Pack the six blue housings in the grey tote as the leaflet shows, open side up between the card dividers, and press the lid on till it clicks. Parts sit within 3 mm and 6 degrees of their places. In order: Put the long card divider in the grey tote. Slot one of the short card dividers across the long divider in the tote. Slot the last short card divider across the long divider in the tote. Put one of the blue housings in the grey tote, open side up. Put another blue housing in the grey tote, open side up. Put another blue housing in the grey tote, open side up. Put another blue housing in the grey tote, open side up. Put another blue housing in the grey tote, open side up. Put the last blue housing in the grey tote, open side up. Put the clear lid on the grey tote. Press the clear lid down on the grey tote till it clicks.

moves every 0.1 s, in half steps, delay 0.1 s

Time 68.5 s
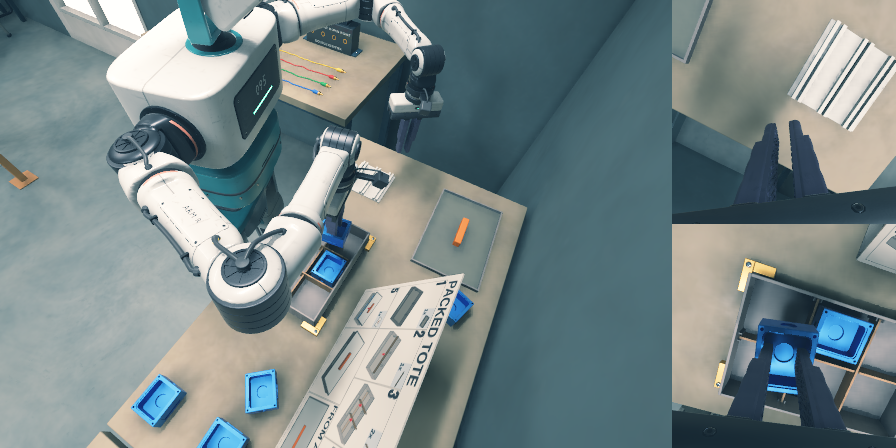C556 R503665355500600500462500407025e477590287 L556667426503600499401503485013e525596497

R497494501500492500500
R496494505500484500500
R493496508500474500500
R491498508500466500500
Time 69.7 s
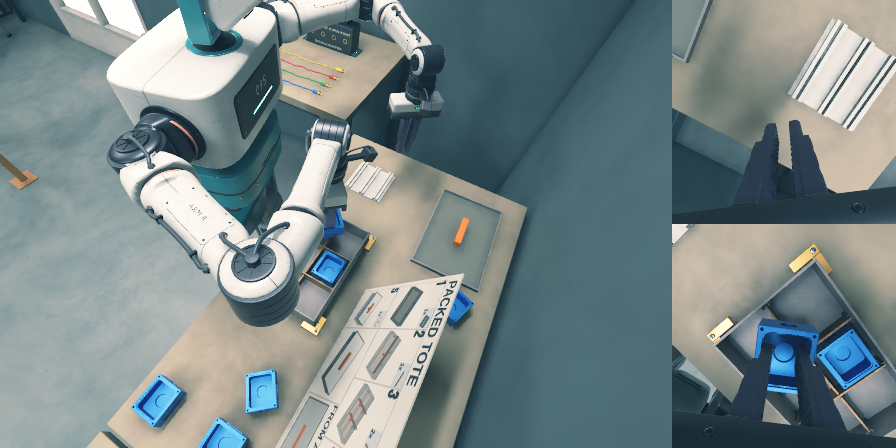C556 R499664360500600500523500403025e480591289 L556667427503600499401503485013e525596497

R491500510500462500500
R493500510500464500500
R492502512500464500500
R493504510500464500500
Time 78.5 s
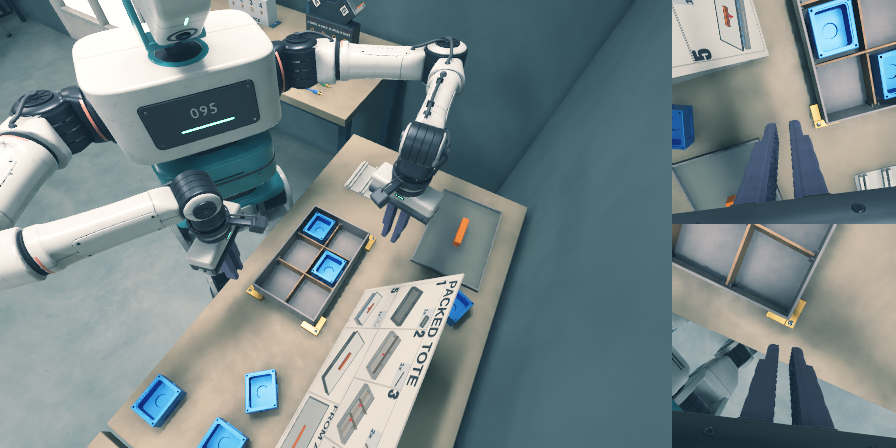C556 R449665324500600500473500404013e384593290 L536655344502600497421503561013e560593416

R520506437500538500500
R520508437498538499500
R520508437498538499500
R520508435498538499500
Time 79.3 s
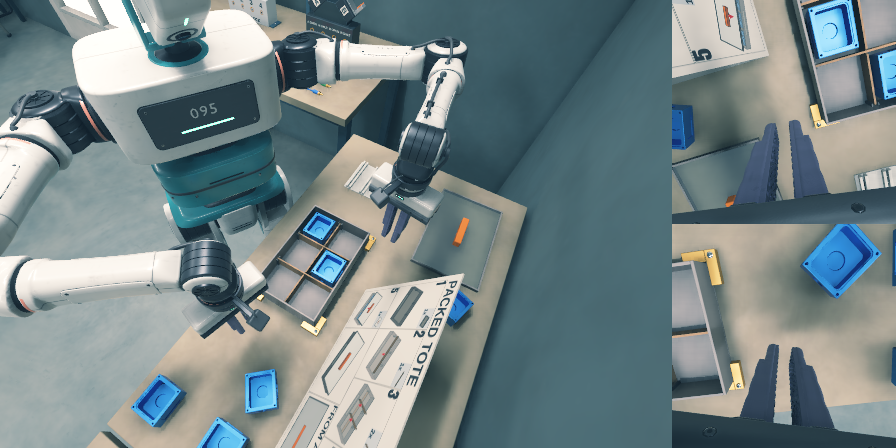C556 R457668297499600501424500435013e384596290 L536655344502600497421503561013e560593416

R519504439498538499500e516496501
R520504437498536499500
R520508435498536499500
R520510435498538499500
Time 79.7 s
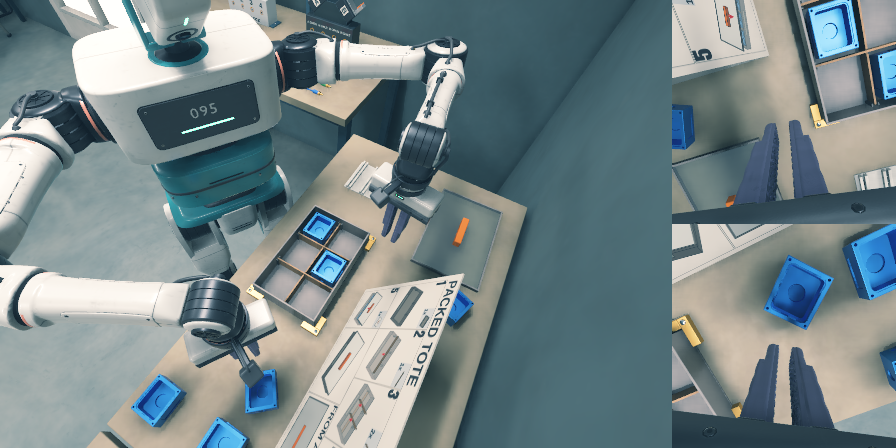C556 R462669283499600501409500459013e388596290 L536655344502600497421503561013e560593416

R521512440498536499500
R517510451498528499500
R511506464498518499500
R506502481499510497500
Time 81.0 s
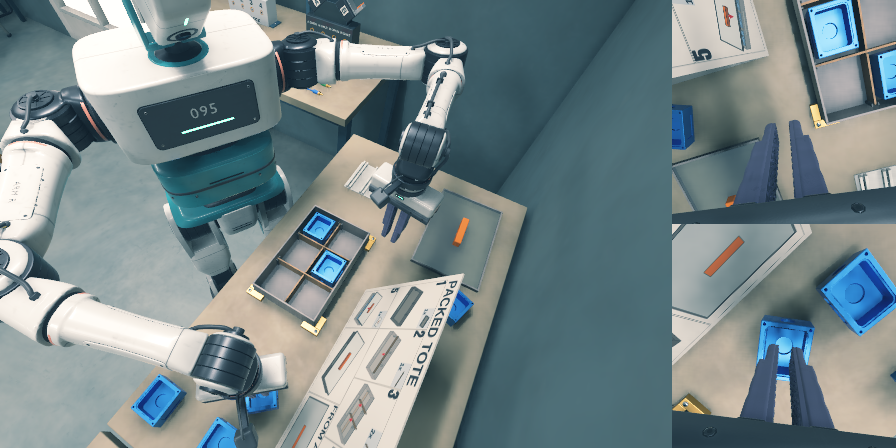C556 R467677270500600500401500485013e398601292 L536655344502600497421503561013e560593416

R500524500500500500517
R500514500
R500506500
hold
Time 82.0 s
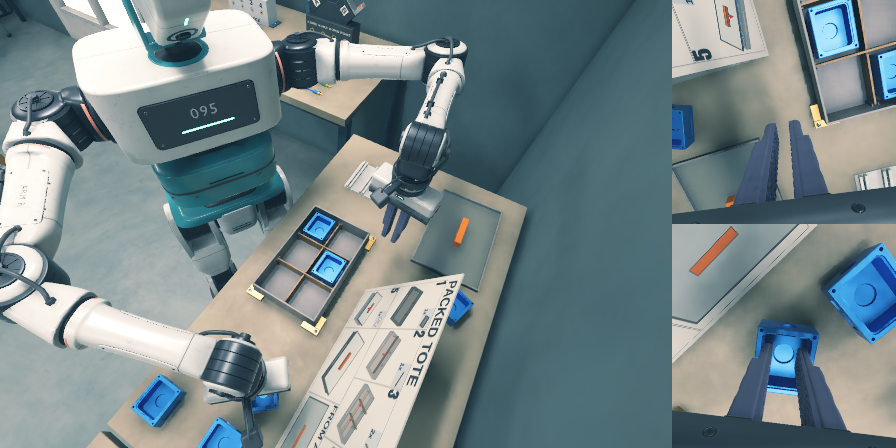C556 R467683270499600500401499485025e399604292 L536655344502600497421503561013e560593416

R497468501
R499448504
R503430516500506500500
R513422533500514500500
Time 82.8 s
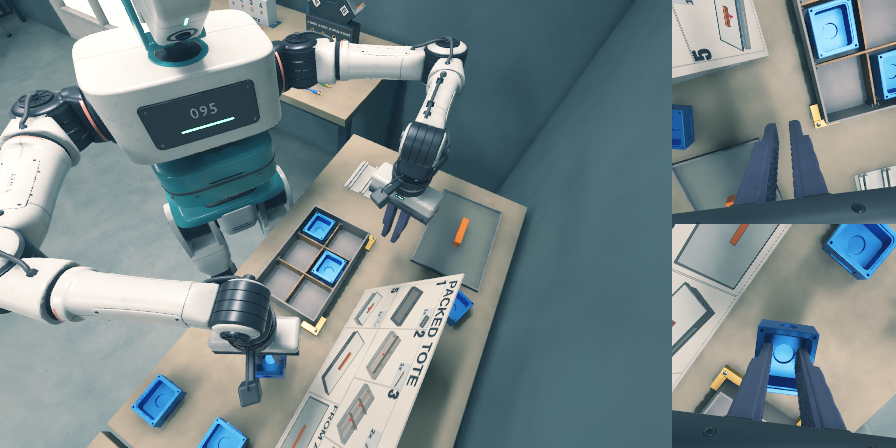C556 R473664286500600500400500506025e399594293 L536655344502600497421503561013e560593416

R540502592500538500500
R540506592502538501500
R539510590503538499500
R538516585501536498500
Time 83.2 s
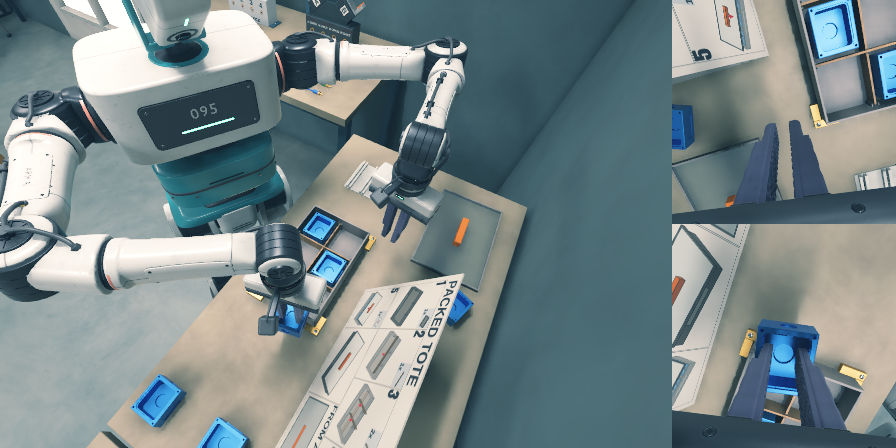C556 R483665307499600500406499534025e408592296 L536655344502600497421503561013e560593416

R529516568500528500500
R521514548500520500500
R509508524
R502502507
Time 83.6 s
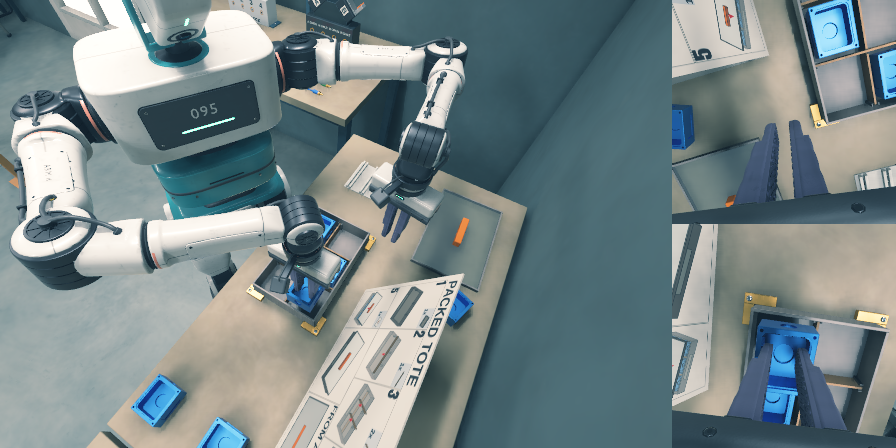C556 R489668320500600500414500552025e417593300 L536655344502600497421503561013e560593416

hold
hold
R503508499
R504518499501500498500
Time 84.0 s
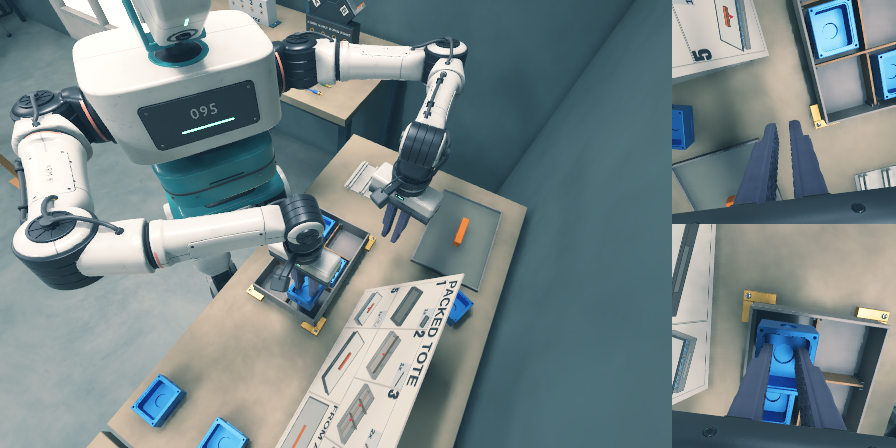C556 R489668320500600500414500552025e417594300 L536655344502600497421503561013e560593416

R503530499
R501540498
R501540498
R503532499
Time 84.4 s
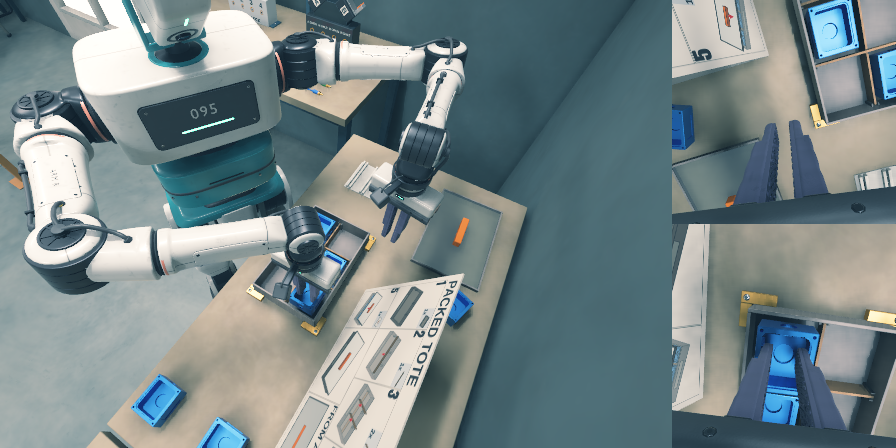C556 R489676320500600500414500552025e417597300 L536655344502600497421503561013e560593416

R502524501
R502516501500500500490
R501508498500500500490
R500504500500500500490
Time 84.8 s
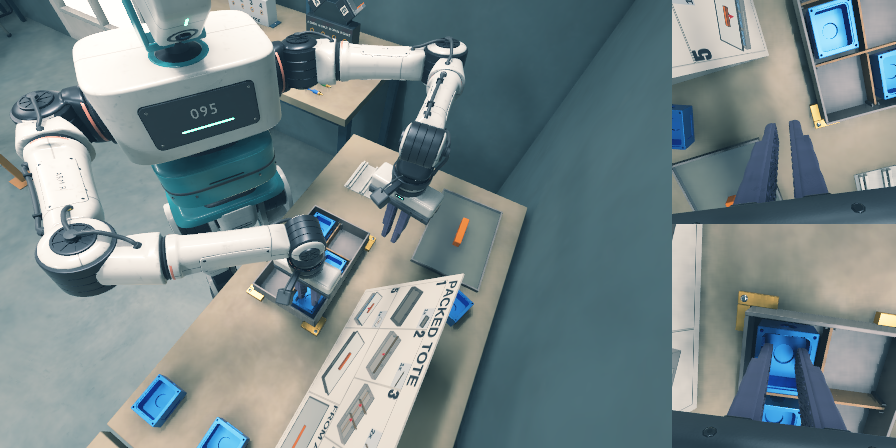C556 R490681320500600500414500552025e418601301 L536655344502600497421503561013e560593416

R500502500500500500496
hold
hold
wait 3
R499496502
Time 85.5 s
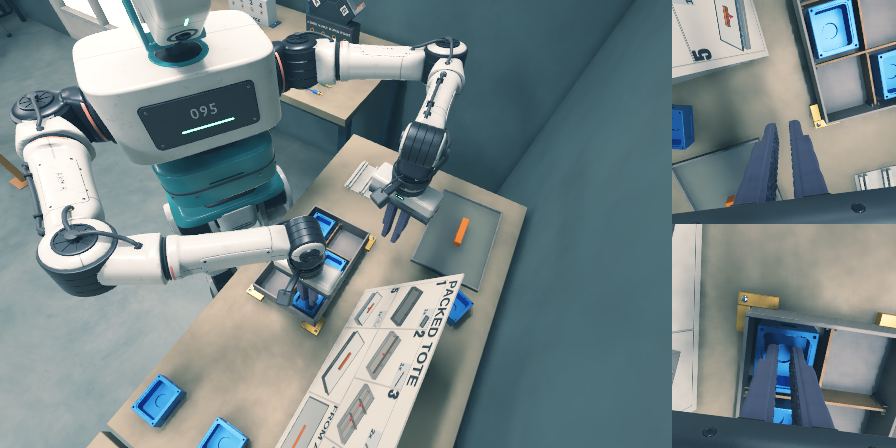C556 R490681320500600500414500552013e418601301 L536655344502600497421503561013e560593416

R499490502
R498472499
R495456494
R486450471
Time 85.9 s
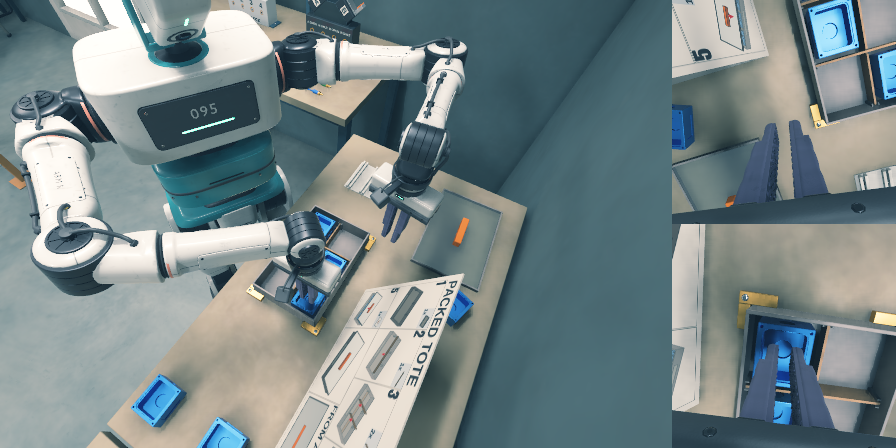C556 R489677320501600500414500552013e418599301 L536655344502600497421503561013e560593416

R471452445
R461466425
R453484414
R453494410
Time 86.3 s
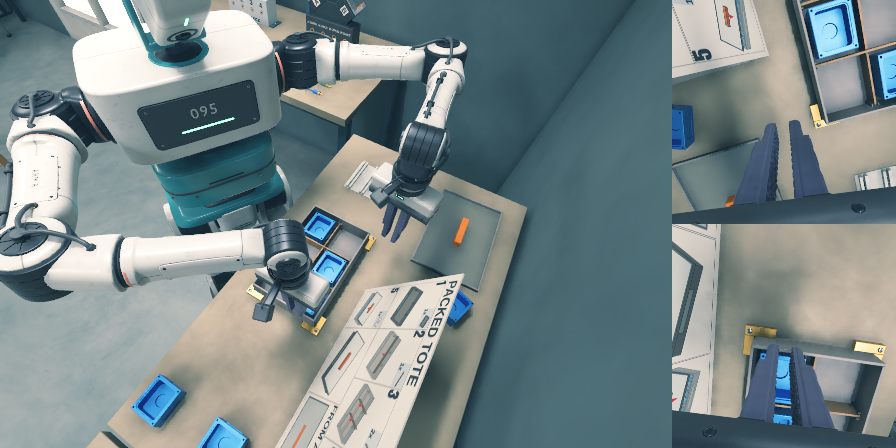C556 R483668307501600500414501552013e410594297 L536655344502600497421503561013e560593416

R453498410
R453502410
R453502410
R453500410
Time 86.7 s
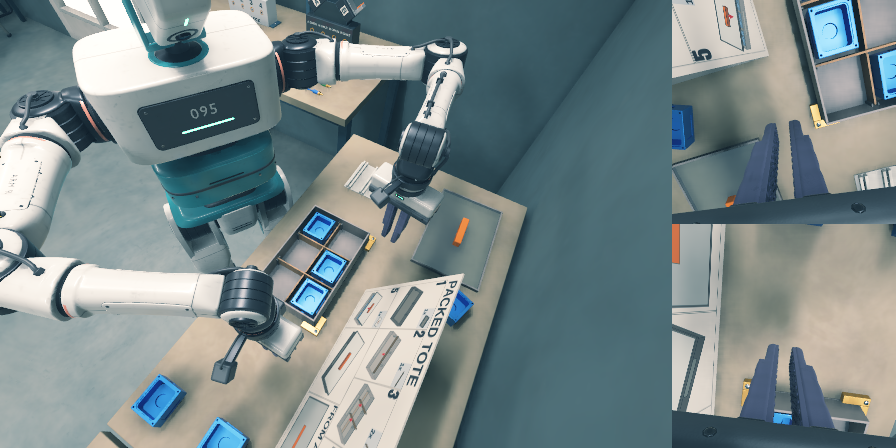C556 R472668287501600500414500552013e399595292 L536655344502600497421503561013e560593416

R455498410
R454502412
R453506414
R454512412
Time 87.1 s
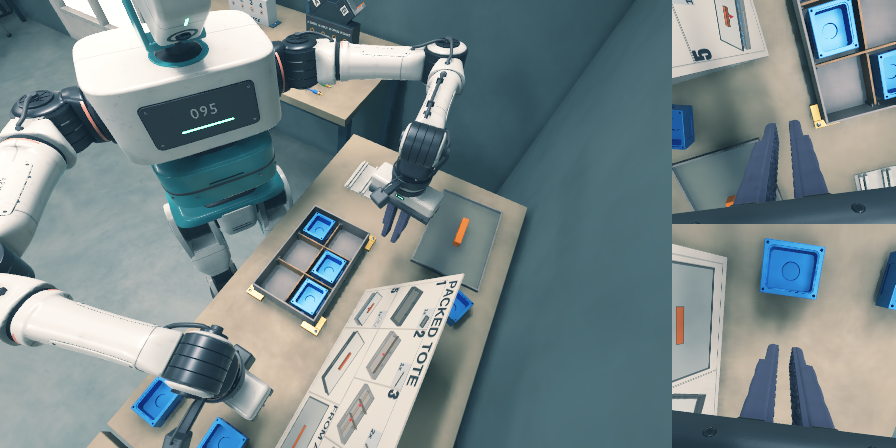C556 R462668267501600501414500552013e392596291 L536655344502600497421503561013e560593416

R459514416
R466514435
R476510457
R488504477
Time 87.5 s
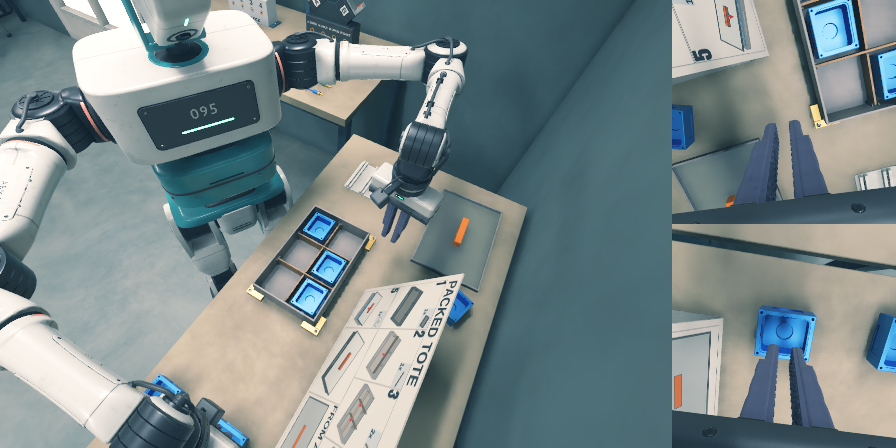C556 R453671251501600501414500552013e391599290 L536655344502600497421503561013e560593416

hold
hold
R500500500
R500502500
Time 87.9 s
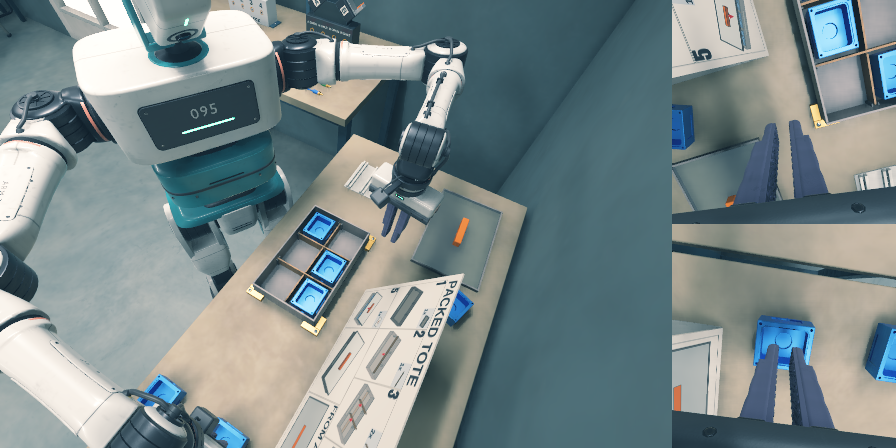C556 R453671249500600500414500552013e391599290 L536655344502600497421503561013e560593416

R500514500500498500500
R502530501
R502538501
R499540502
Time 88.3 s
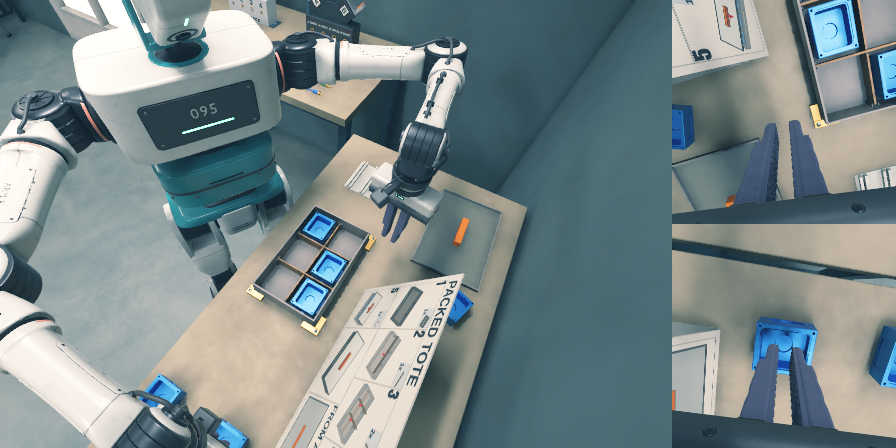C556 R453676249500600500414500551013e392601290 L536655344502600497421503561013e560593416

R500534500
R500524500499500502526
R501514498
R501506498
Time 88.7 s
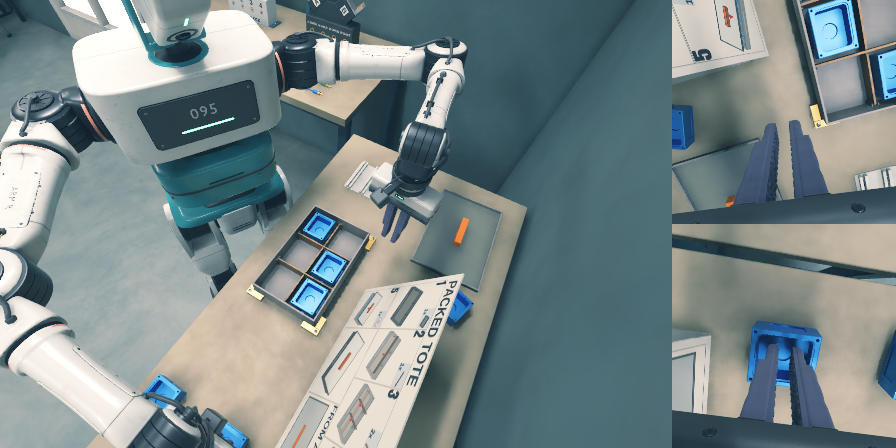C556 R453682250499600500414499551013e393604291 L536655344502600497421503561013e560593416

hold
hold
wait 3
R500496500
R500490500
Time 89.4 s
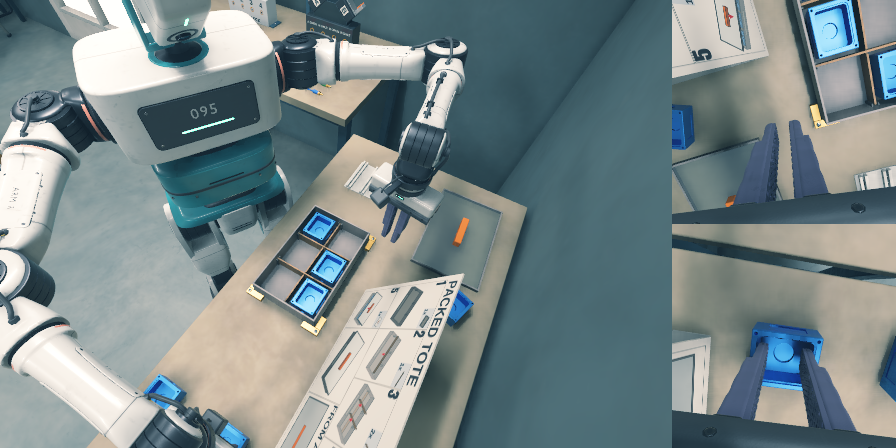C556 R453683249499600500414500551035e393605291 L536655344502600497421503561013e560593416

R500470500
R501450503501498498500
R503430516501494498500e487458496
R509422532500486500500
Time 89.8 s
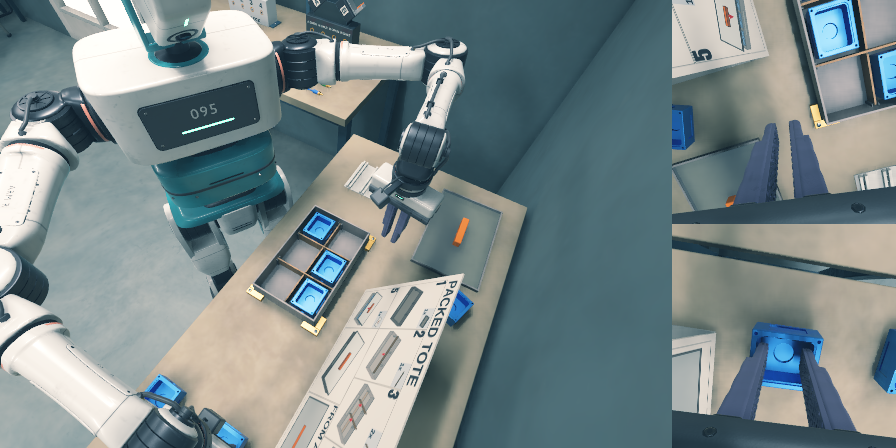C556 R453677250500600500414500550035e392602291 L536655344502600497421503561013e560593416

R516440555500476500500
R522466576500468500500
R524486585501462503500
R522494582502462501500
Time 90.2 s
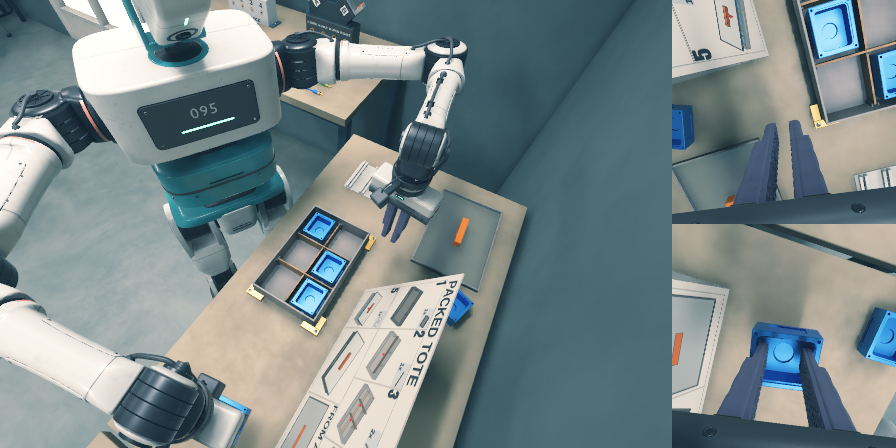C556 R456665261500600500406500535035e388594290 L536655344502600497421503561013e560593416

R524498583502462501500
R526496584500462500500
R529496587500462500500
R528496584502464501500
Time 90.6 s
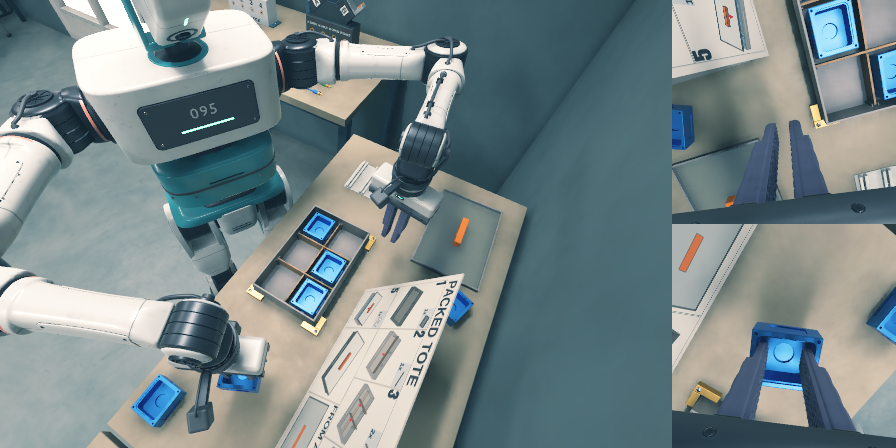C556 R461664279500600500400500506035e388593290 L536655344502600497421503561013e560593416

R526496584502464501500
R526498584502462501500
R527500582503462499500
R529502582501464498500
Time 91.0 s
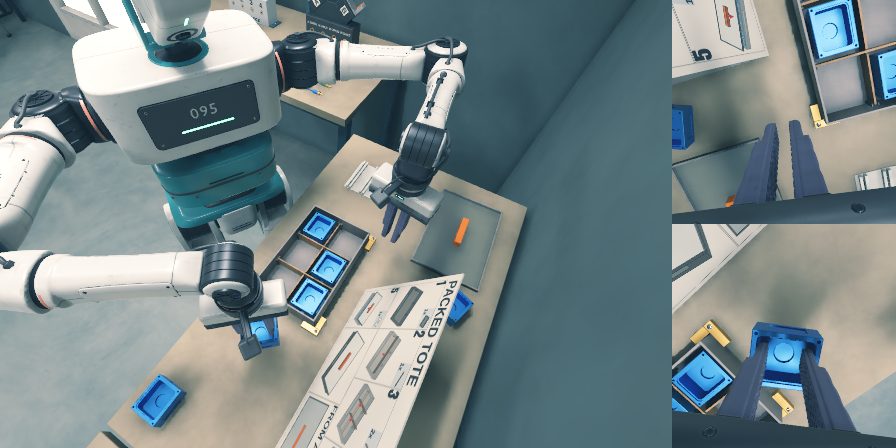C556 R467663297499600500403499478035e394592291 L536655344502600497421503561013e560593416

R527500582500464500500
R525498581502462501500e544492514
R524498585502462501500
R523500587500462500500
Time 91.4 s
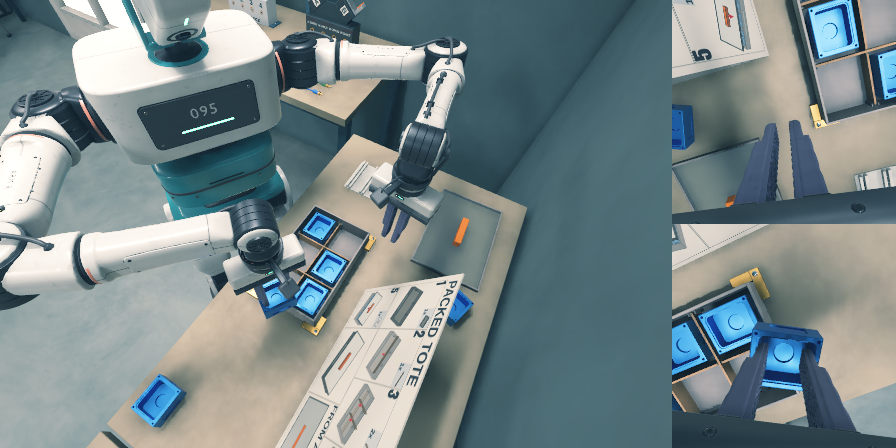C556 R472664315500600500413500451035e402592294 L536655344502600497421503561013e560593416

R526504586500462500500
R526506584500464500500
R524510583500464500500
R524512579503466499500
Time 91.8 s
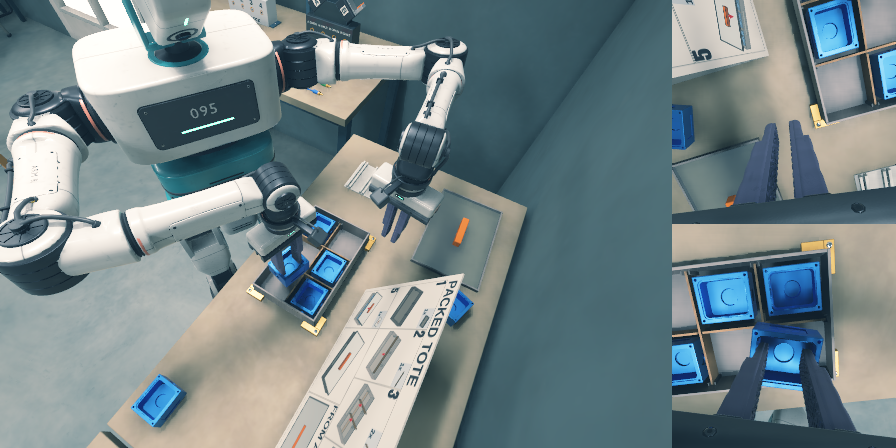C556 R478665333499600499430499428035e414592299 L536655344502600497421503561013e560593416

R518512562503472499500
R513510544500480500500
R507506523
hold
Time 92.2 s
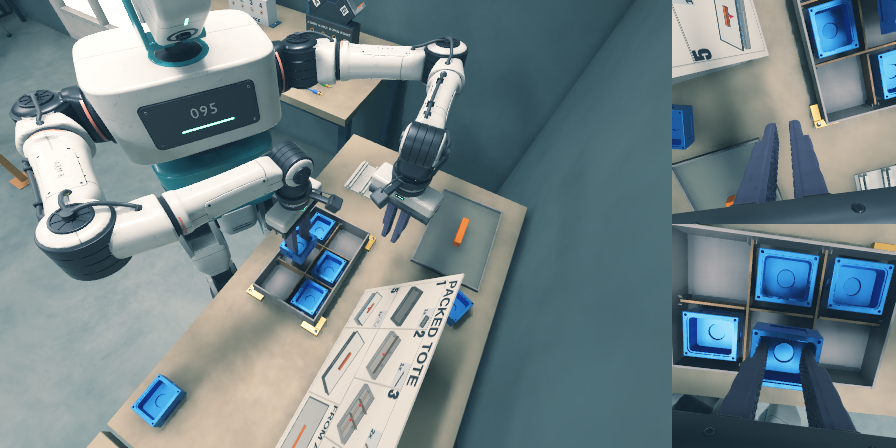C556 R482667347500600500447499415035e423594304 L536655344502600497421503561013e560593416

hold
hold
hold
R500508500501500498500
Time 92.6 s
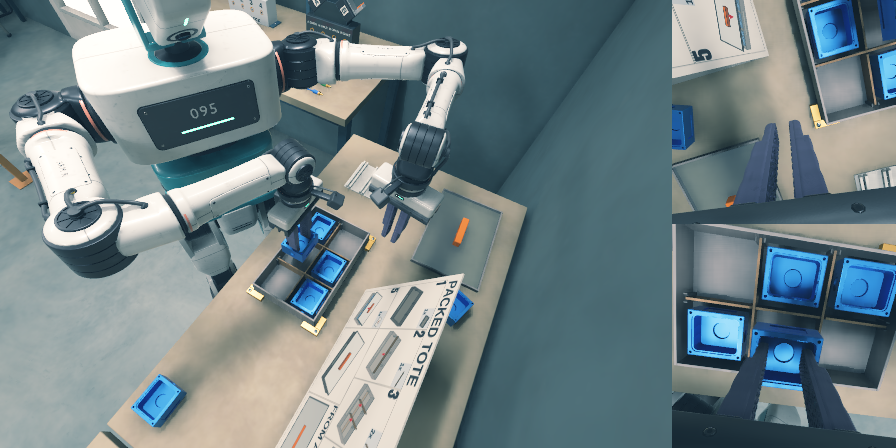C556 R482668347500600500448499415035e423594305 L536655344502600497421503561013e560593416

R497522501
R497534501
R499542502
R499540502
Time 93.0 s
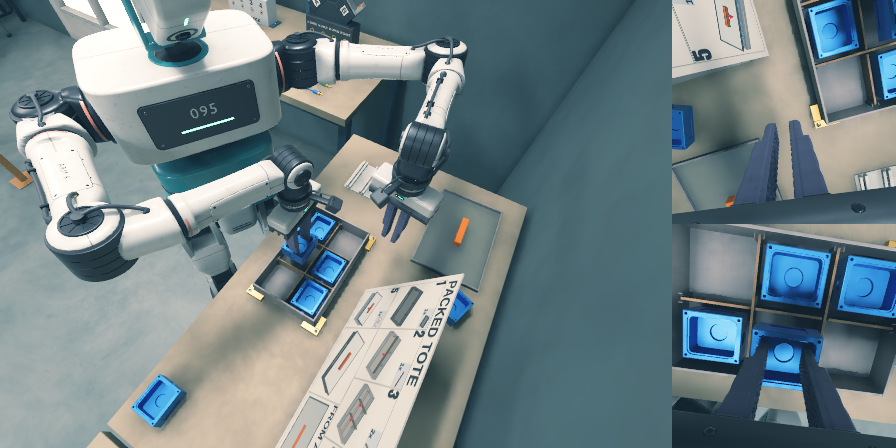C556 R482672348500600500448500415035e423596304 L536655344502600497421503561013e560593416

R500534500
R500524500
R500516500500500500490
R500510500500500500490
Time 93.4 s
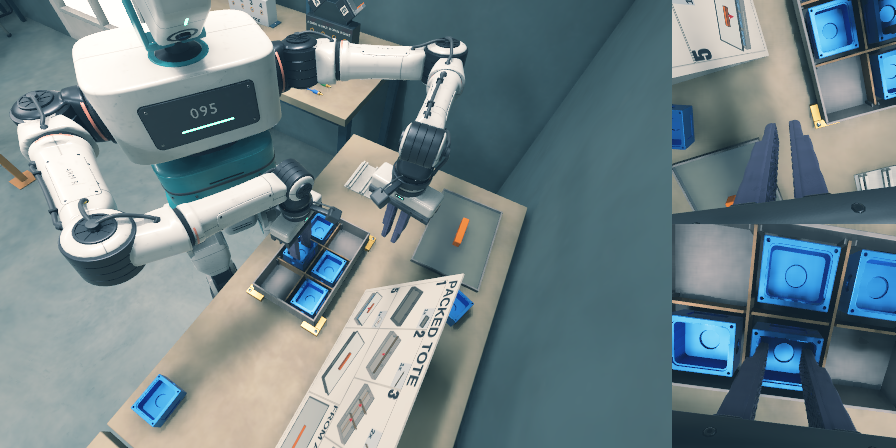C556 R482680348500600500448500415035e424600305 L536655344502600497421503561013e560593416

R500504500500500500490
R500500500500500500490
R500500500500500500488
hold
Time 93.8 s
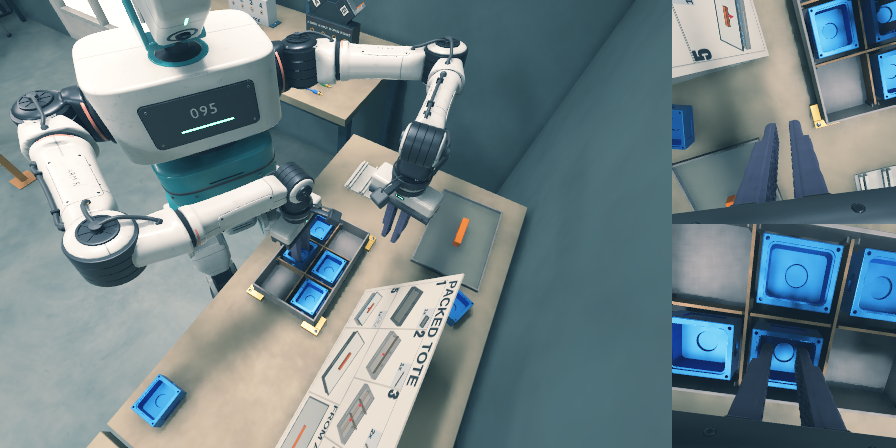C556 R482681348500600500448500415024e424601305 L536655344502600497421503561013e560593416

hold
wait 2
R500496500
R501490498
R501474498
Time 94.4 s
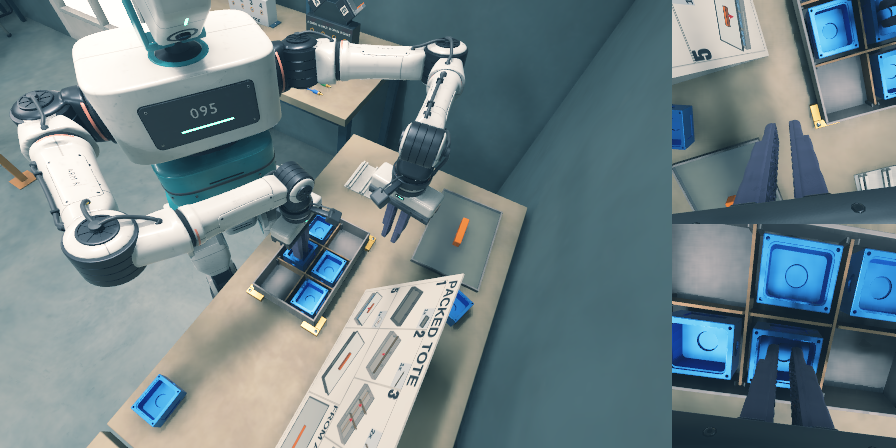C556 R482681348500600500448500415013e424601305 L536655344502600497421503561013e560593416

R497456495500502500500
R481448475500512500500
R464452455500526500500
R453468441500534500500
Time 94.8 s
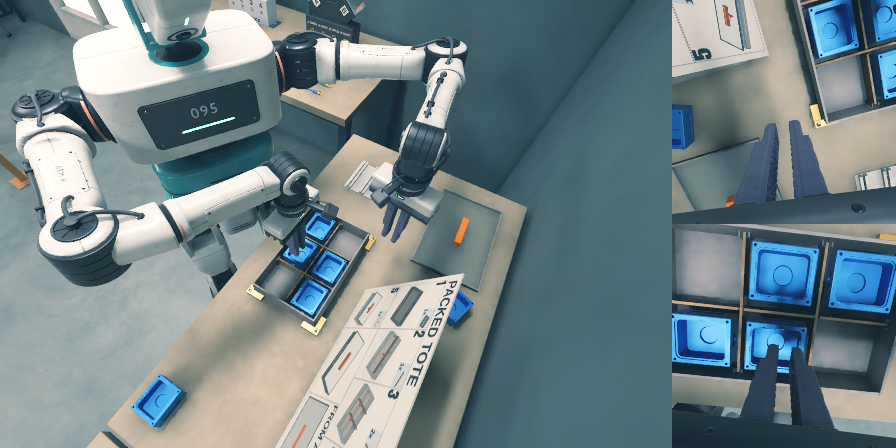C556 R479671344501600500442500418013e421597303 L536655344502600497421503561013e560593416

R449484436500536500500
R448494431499536502500
R448498431499536502500
R446500433499536502500
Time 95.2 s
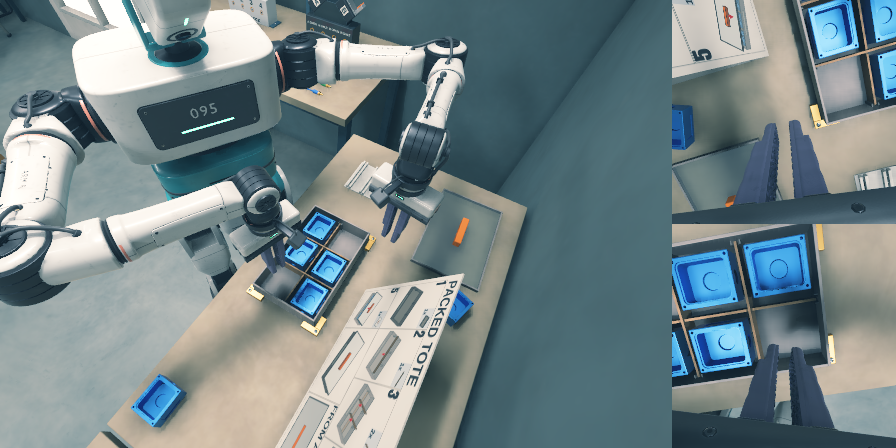C556 R468668330501600500422500437013e406594295 L536655344502600497421503561013e560593416

R445500435500536500500
R449502436500536500500e429492486
R451502436501536503500
R449500436501536503500
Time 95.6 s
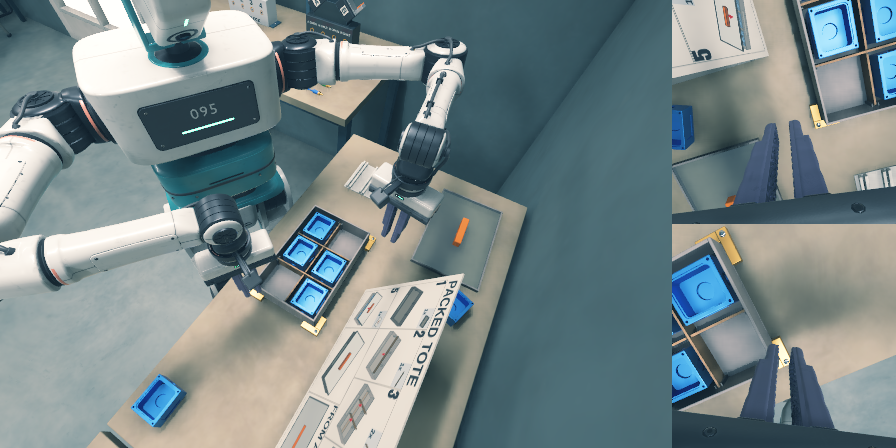C556 R457668316501600500408501461013e389593290 L536655344502600497421503561013e560593416

R446500433499536502500
R446500433500536500500
R447500433500536500500
R447500433499536502500
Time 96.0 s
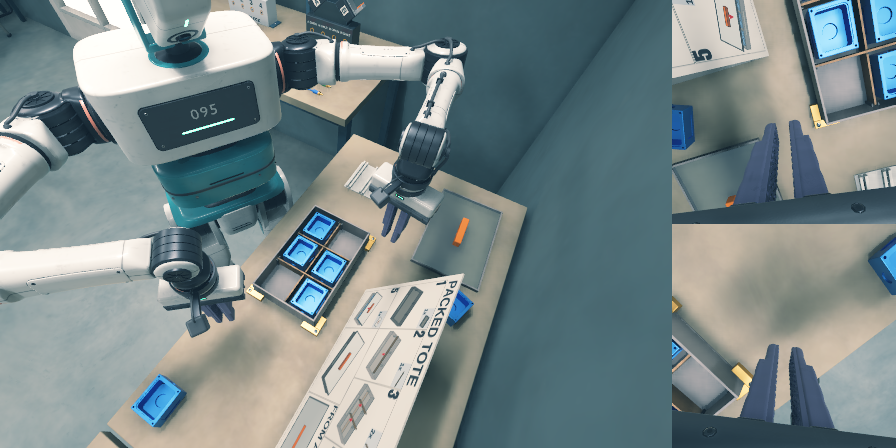C556 R445668302501600500401501488013e374593290 L536655344502600497421503561013e560593416

R446500433499536502500
R446500433500536500500
R447502433498536499500
R447504433497536501500e459496510
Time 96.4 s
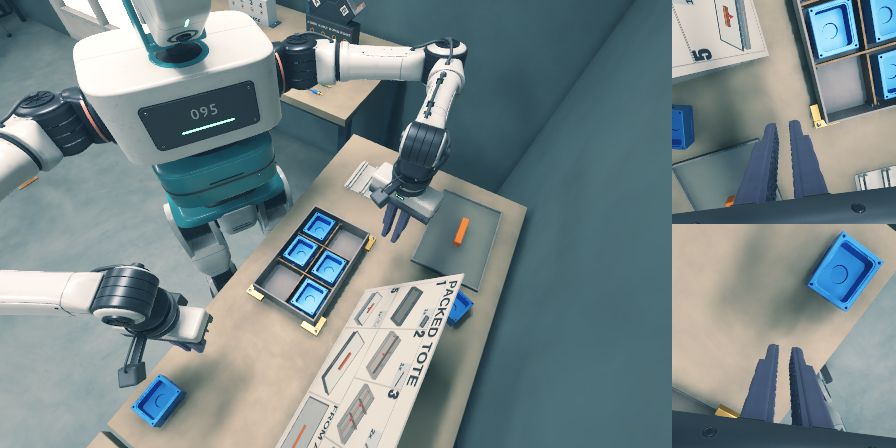C556 R434668287501600501401501515013e361594291 L536655344502600497421503561013e560593416

R447506433499536502500
R451508435500536500500
R456510440500534500500
R465510451499526502500
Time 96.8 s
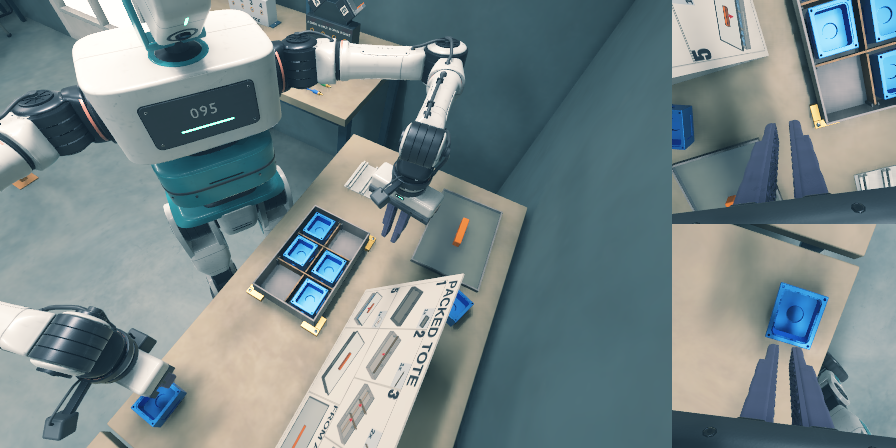C556 R423670273500600500409500542013e353595293 L536655344502600497421503561013e560593416

R475508465499518502500
R487504481498510499500
hold
hold
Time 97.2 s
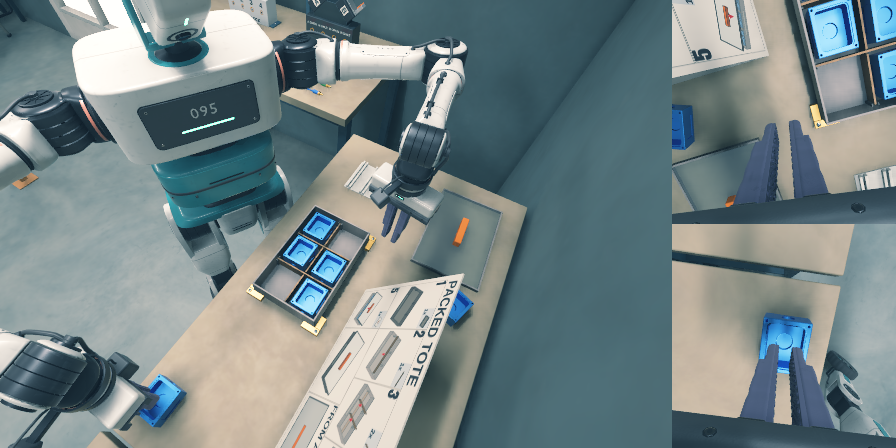C556 R418671267500600500415500552013e350596294 L536655344502600497421503561013e560593416

hold
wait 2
R502500501
hold
hold
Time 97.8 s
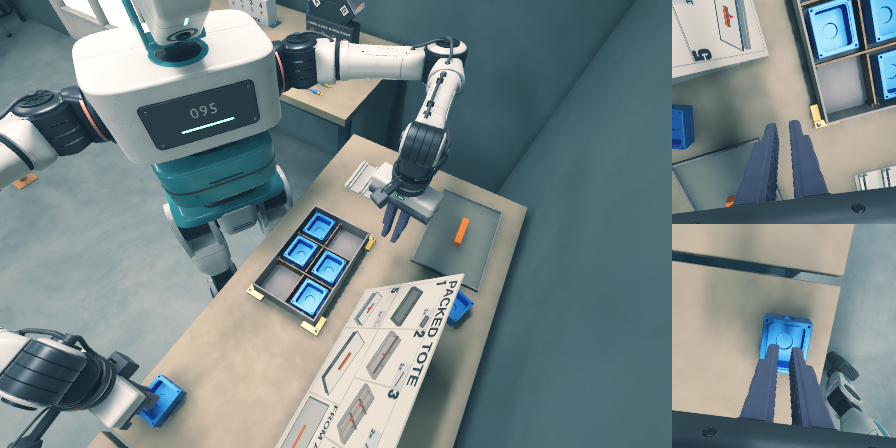C556 R419671267500600500415500552013e350596294 L536655344502600497421503561013e560593416

hold
R500514500
R499530502
R499540502
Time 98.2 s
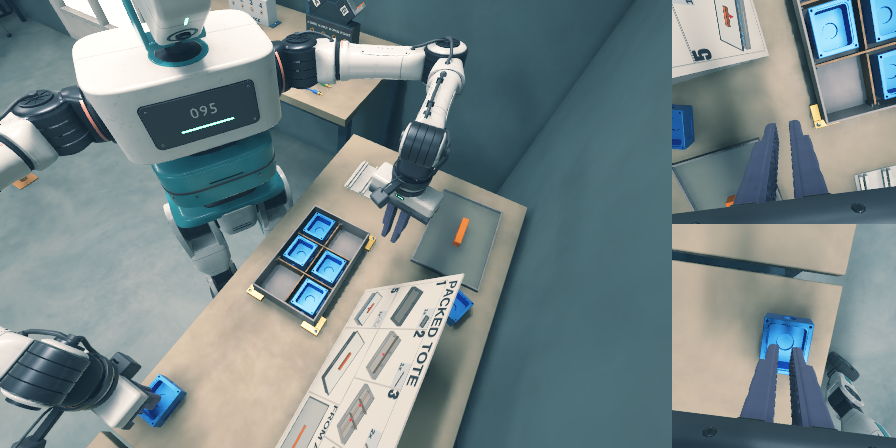C556 R419673267500600500415500552013e350596294 L536655344502600497421503561013e560593416

R500540500
R500536500
R502526501500500500517
R499516502
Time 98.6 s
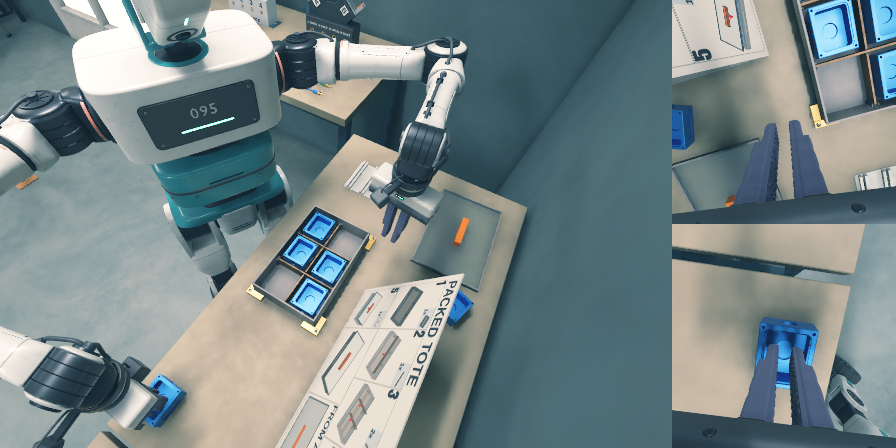C556 R419681267500600500415500552013e351600294 L536655344502600497421503561013e560593416

hold
R500502500
hold
hold
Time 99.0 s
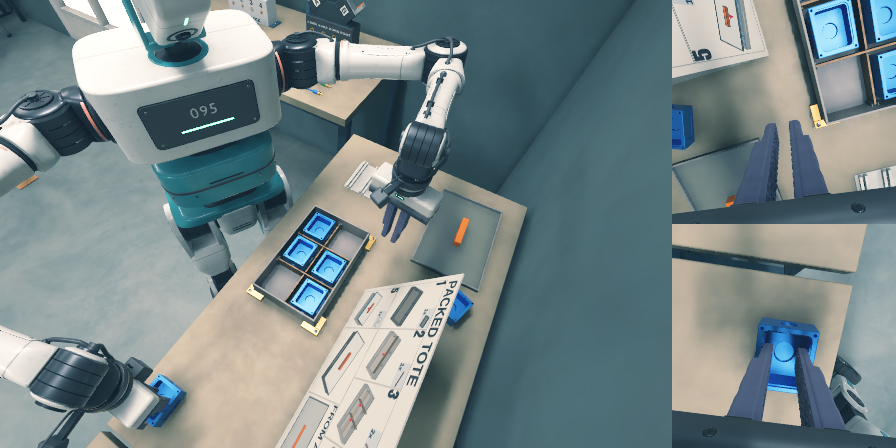C556 R419683267500600500415500552025e351600294 L536655344502600497421503561013e560593416

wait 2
R500496500
R500490500
R501474498
R502454501
R508434509e500470500
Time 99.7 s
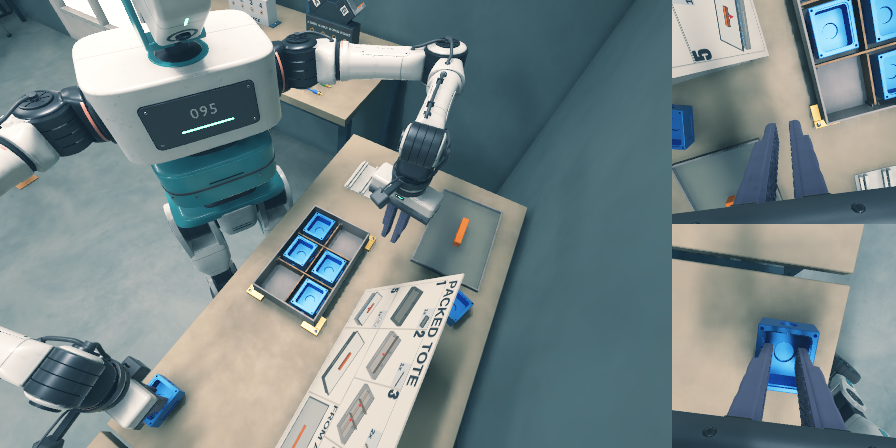C556 R419679267500600500415500552025e351600294 L536655344502600497421503561013e560593416

R517426520e504464499
R535438542
R554460561
R561478572
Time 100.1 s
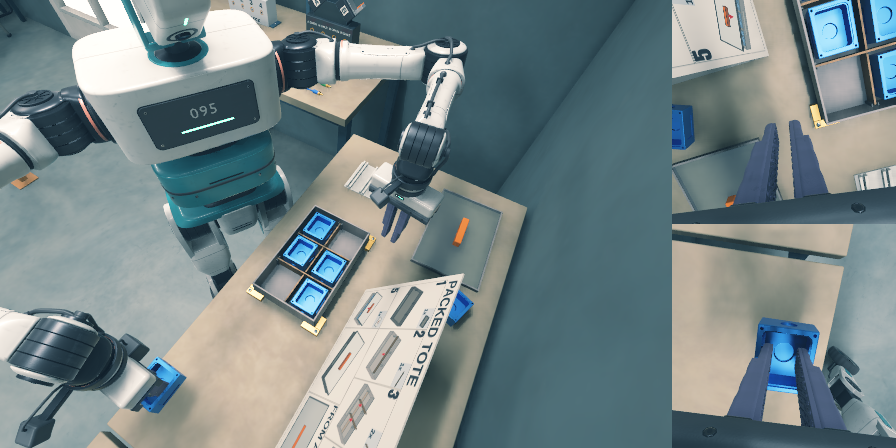C556 R424665274500600500415500552025e352593294 L536655344502600497421503561013e560593416

R562488576
R562496578
R564500577
R566502577e568490492
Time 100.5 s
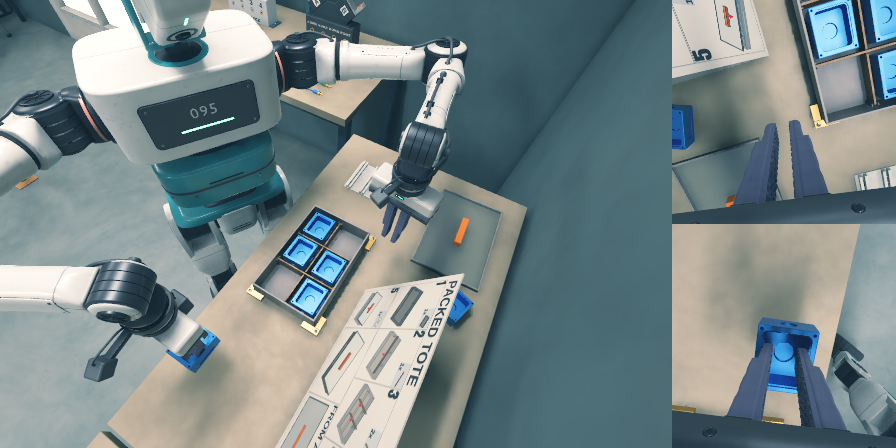C556 R438663291500600500415500552025e362592291 L536655344502600497421503561013e560593416

R565502579e573488494
R563500578
R563502580
R563506578
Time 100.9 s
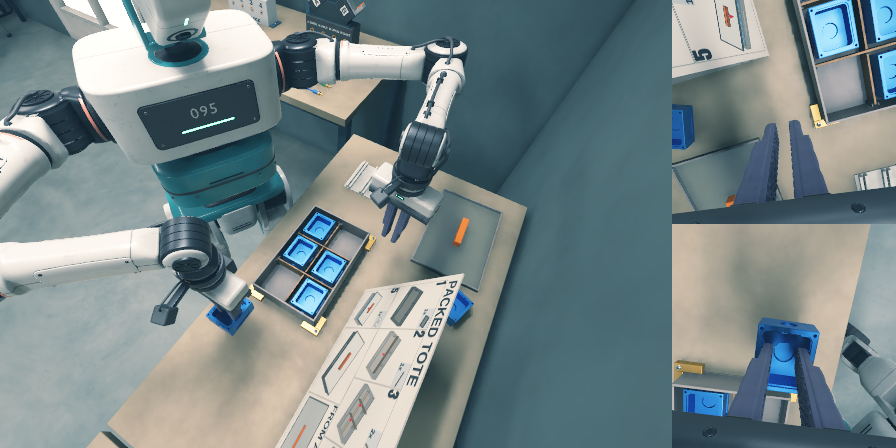C556 R452664308500600500415500552025e378590290 L536655344502600497421503561013e560593416

R565508575
R563508572
R558510568
R544512554501498498500
